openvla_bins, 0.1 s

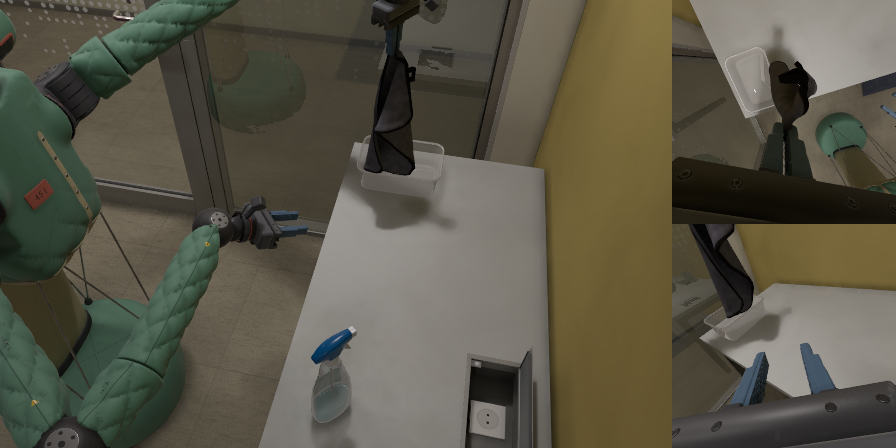R -90 -3 1366, 82 -6 57, 46 65 -60, 40. L 130 -403 1346, 0 68 74, -69 53 -49, 5. Camera 1220, 0 -68 -73

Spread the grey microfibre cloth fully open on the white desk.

128 128 128 128 128 128 93 127 127 126 128 128 128 13
